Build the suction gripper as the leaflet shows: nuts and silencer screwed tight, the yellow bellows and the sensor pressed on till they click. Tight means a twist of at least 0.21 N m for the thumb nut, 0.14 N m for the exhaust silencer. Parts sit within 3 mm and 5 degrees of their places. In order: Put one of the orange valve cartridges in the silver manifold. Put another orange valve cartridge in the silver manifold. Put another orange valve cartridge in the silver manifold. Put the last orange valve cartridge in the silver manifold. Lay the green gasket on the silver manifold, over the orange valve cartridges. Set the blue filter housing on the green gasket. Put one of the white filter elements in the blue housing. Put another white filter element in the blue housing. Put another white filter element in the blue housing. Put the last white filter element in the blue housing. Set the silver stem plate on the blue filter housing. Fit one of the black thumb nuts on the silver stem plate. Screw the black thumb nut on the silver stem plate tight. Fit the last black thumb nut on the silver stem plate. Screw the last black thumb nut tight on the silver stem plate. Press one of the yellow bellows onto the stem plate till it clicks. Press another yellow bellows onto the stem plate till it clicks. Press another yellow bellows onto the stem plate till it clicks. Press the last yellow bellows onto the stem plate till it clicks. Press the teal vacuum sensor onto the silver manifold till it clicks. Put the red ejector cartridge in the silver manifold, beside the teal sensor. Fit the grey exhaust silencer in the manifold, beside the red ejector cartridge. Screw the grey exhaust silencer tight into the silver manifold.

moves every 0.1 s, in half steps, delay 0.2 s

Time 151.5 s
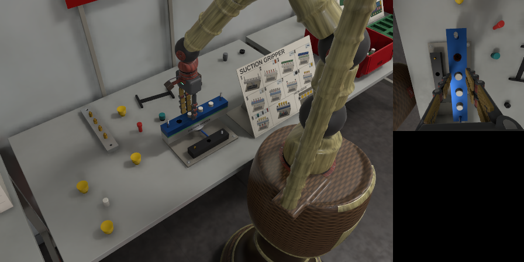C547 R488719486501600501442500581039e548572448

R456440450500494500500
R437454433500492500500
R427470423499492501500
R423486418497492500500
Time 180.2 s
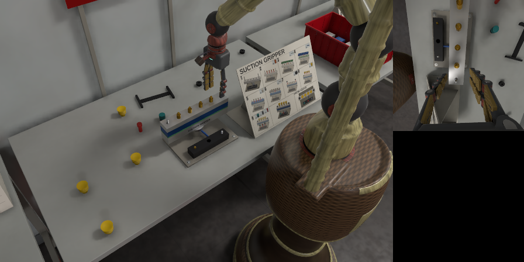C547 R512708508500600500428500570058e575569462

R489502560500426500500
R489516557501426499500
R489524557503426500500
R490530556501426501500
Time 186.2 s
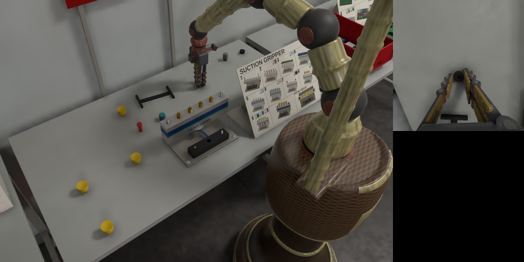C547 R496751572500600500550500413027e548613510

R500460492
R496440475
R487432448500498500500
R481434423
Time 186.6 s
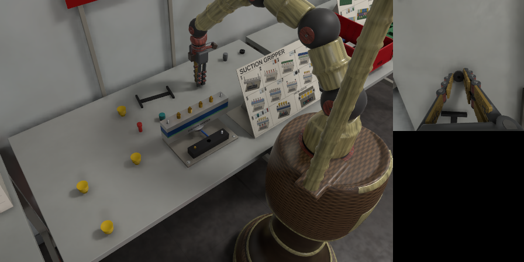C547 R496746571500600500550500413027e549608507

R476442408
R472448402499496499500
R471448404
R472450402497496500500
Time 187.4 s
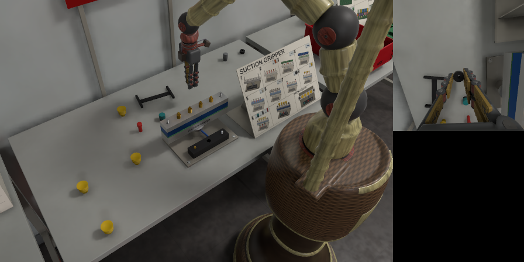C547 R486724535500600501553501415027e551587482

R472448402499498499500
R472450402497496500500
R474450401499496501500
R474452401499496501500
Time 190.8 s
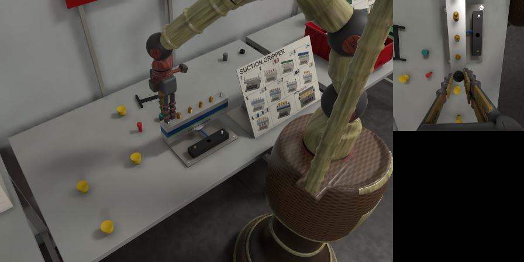C547 R467709471500600499558499419027e550577452

R503506500
R503506500
R503508500
R503508500
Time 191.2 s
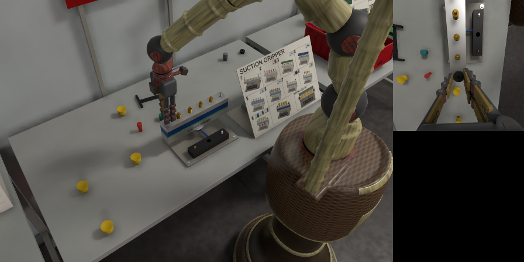C547 R467711471500600499558499419027e549578452

R504508501
R503504500
hold
hold
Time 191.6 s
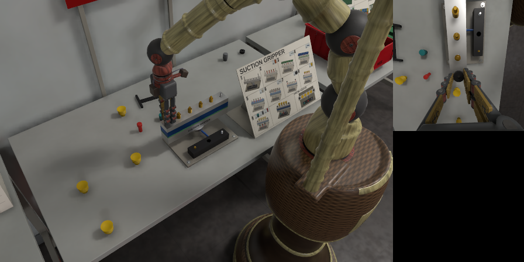C547 R467714471500600499558499419027e548579453

R503500500500546500500
R503500500500592500500
R504500501500616500500
R504500501500618500500
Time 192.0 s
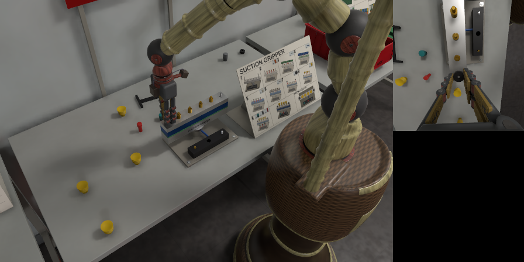C547 R467714471500600499541499409027e548579453

R504500501500618500500
R503500500500618500500
R503500500500618500500
R503500500500618500500
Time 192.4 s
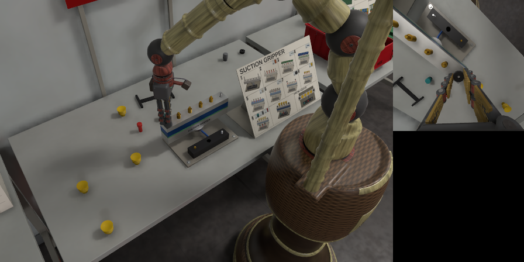C547 R467714471500600499460499408027e548579453

R503500500500618500500
R503500500500618500500
R503500500500618500500
R503500500500618500500
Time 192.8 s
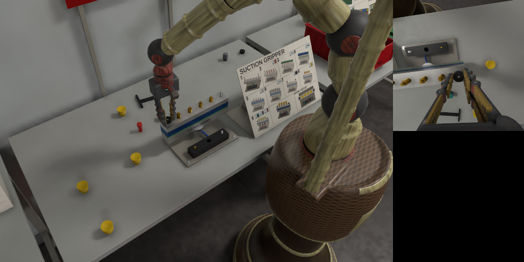C547 R468714471500600499405500467027e548579453

R501500499500618500500
R501500499500618500500
R501500499500618500500
R501500499500618500500
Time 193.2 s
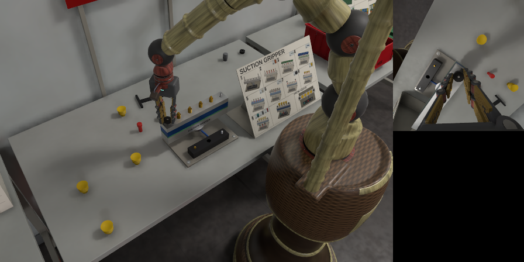C547 R468714471500600499412500548027e548579453

R501500499500618500500
R501500499500610500500
R501500499500572500500
R501500501500530500500
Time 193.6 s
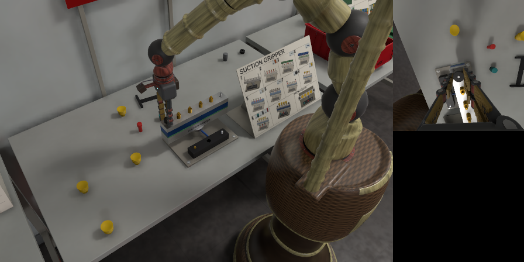C547 R468714471500600499476501597027e548579453

hold
hold
R503496500
hold
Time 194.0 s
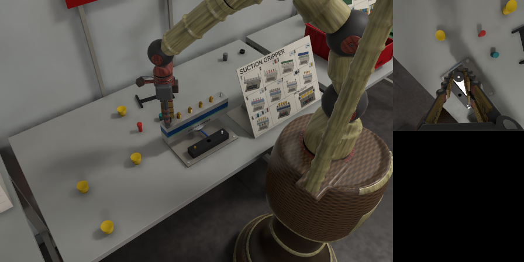C547 R468714471501600499497501600027e548579453

hold
hold
R503496500500500500510
R503496500500500500509
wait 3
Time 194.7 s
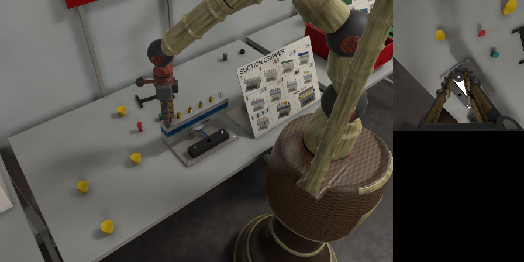C547 R468714471501600499497501600027e548579453

hold
R503496500500498500500
R503498500500464500500
R503500500500420500500
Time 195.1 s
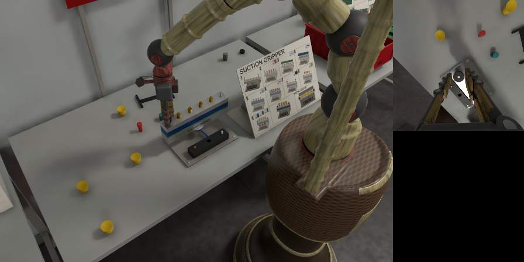C547 R468714471501600499497501600037e548579453

R504500501500392500500
R504498501500386500500
R504496501499384501500
R503496500499384501500
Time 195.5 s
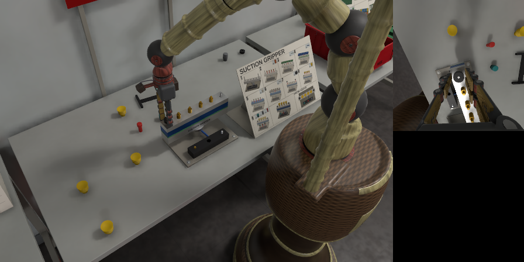C547 R468714471501600500444501583037e548579453

R504496501500384500500
R503496500500384500500
R503496500500386500500
R501496501500386500500
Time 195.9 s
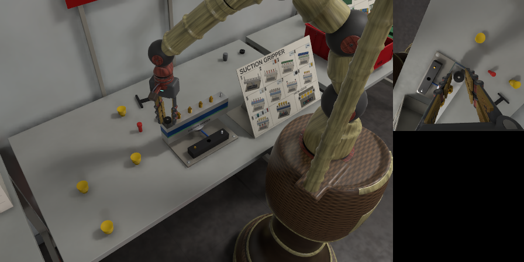C547 R468714471500600500401500515037e548579453

R503496503500384500500
R503496500500384500500
R503496500500386500500
R503496500500386500500
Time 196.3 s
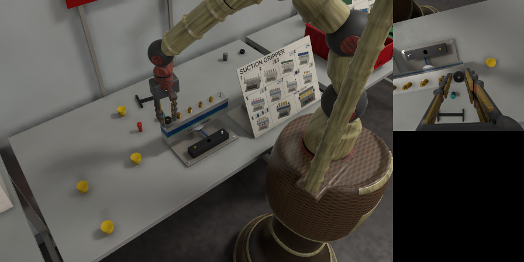C547 R468714471500600500422500437037e548579453

R501498501500384500500
R503498500500384500500
R503496500500386500500
R503496500500386500500
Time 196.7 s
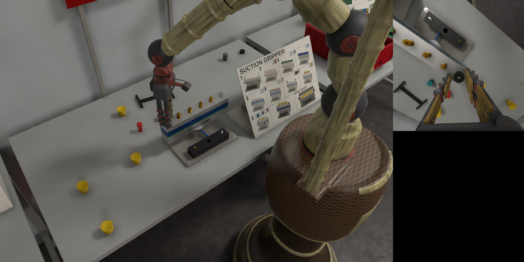C547 R468714471500600500493500400037e548579453

R503496500500384500500
R503496500500384500500
R501496499500386500500
R501496499500386500500
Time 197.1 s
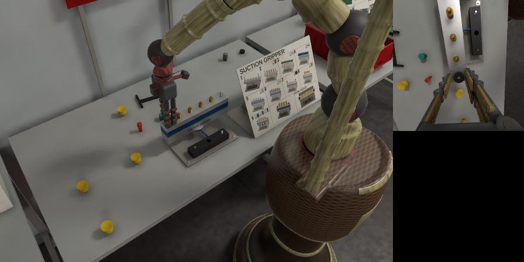C547 R468714471500600500568499427037e548579453

R504498498500384500500
R504498498500384500500
R504496498500384500500
R503496500500386500500
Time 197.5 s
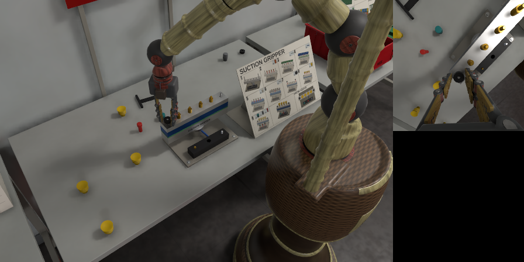C547 R468714471501600500600499500037e548579453

R503496500500386500500
R503496500500388500500
R503496500499422501500
R504496501499466501500
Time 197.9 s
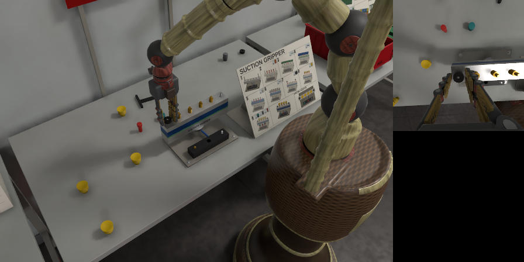C547 R467714471501600500568500573037e548579452

R504496501500492500500
R503496500
R501496499500500500487
hold
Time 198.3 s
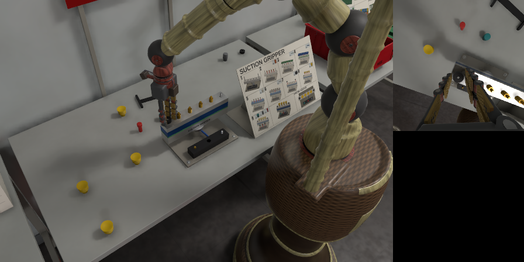C547 R468714471500600500547500588037e548579453

hold
hold
hold
hold
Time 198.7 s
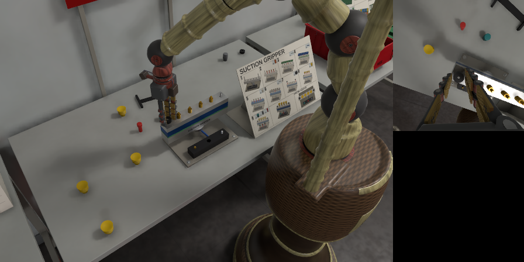C547 R467714471500600500548500588030e548579453

R504498498500504500500
R504498498500538500500
R503498500500580500500
R503498500500608500500
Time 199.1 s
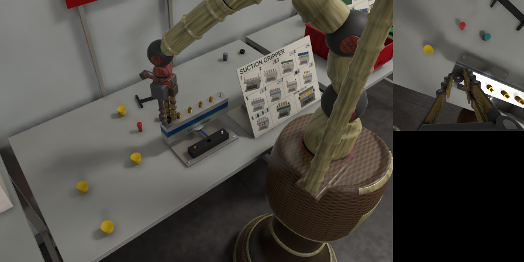C547 R467714471500600500550500586028e548579453

R503498500500614500500
R503498500500616500500
R503498500500616500500
R503498500500616500500
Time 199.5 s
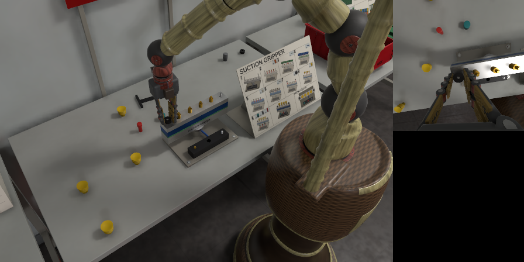C547 R468714471501600500596500529028e547579453

R503498500501614501500
R503498500501614501500
R503498500500616500500
R503498503499616501500
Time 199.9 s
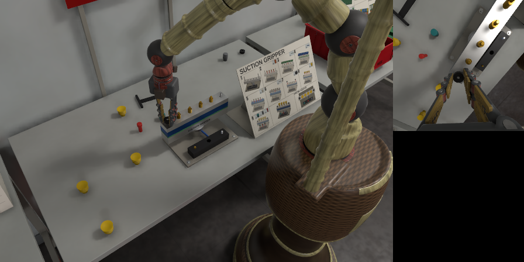C547 R468714471501600500586499450028e548579453

R504498501501616501500
R504498501501616501500
R504498501500614500500
R504498501500614500500
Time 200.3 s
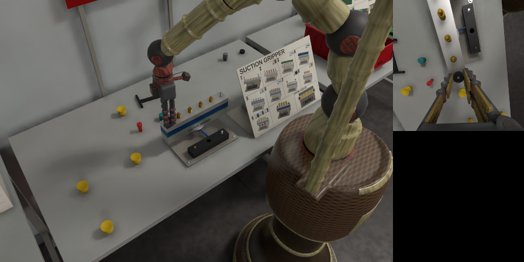C547 R468714471501600500521500402028e548579453

R504498501500616500500
R504498501501616501500
R504498501501616501500
R504498501501614501500
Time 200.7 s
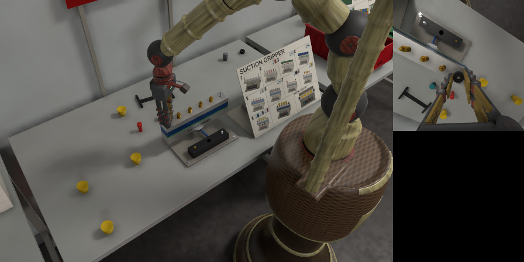C547 R468714471501600499443500418028e548579453

R504498501500616500500
R504498501500616500500
R504498501500616500500
R506498500500614500500
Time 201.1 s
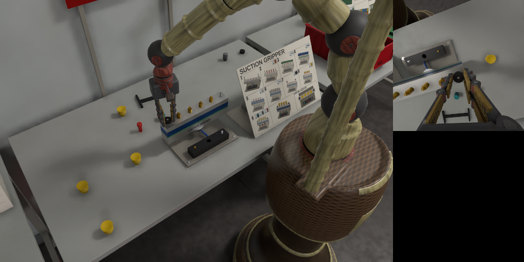C547 R468714471500600499401500486028e548579453

R506498500500614500500
R506498500500616500500
R506498500500616500500
R504498498501616499500
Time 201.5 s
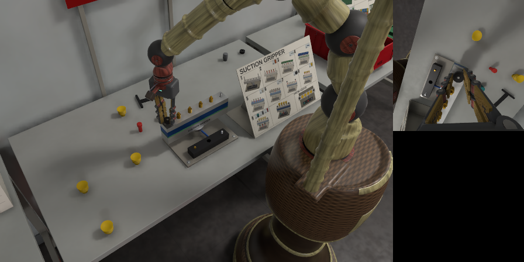C547 R468714471500600499422501563028e548579453

R504498498501612499500
R504498498500578500500
R504498498500534500500
hold
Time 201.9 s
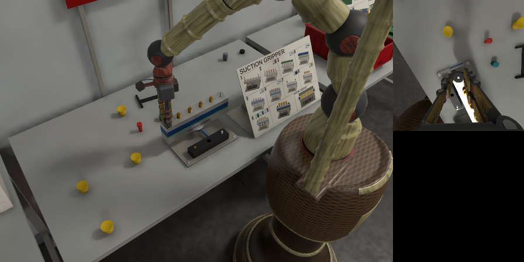C547 R468714471500600500490501600027e548579453

R504498498500500500500
hold
R504498498500500500510
R503498500500500500509
hold
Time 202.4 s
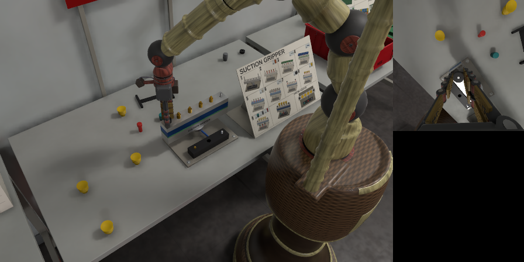C547 R468714471500600500498500600027e548579453

hold
R503496500
hold
R504494501500496500500
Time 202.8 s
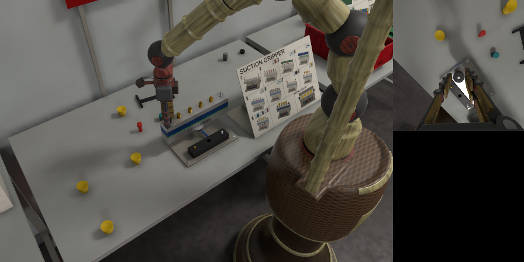C547 R468715471500600500498500600037e548579453

R503496500500462500500
R503496500500420500500
R503496500500392500500
R504496501500386500500
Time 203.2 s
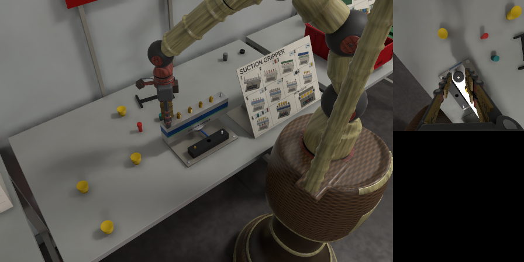C547 R468715471500600500471500596037e548579453

R504496501500384500500
R504496501500384500500
R503496500500384500500
R503496500499386499500
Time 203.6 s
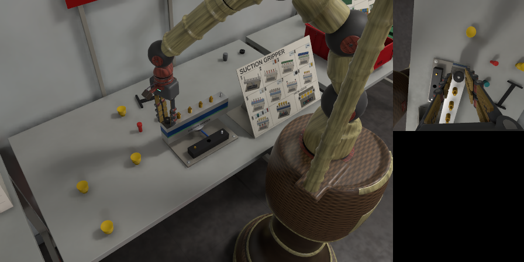C547 R468714471500600500410500544037e548579453

R503496500499386499500
R501498501500384500500
R504498501500384500500
R504496501500384500500
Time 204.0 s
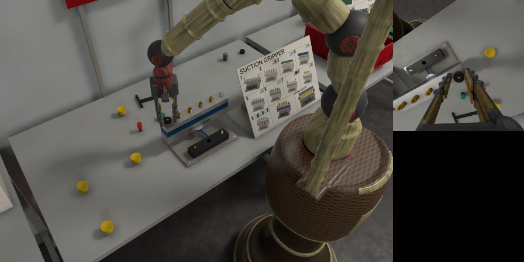C547 R468714471501600500407500464037e548579453

R503496500500386500500
R503496500500386500500
R503496500500384500500
R501496501500384500500
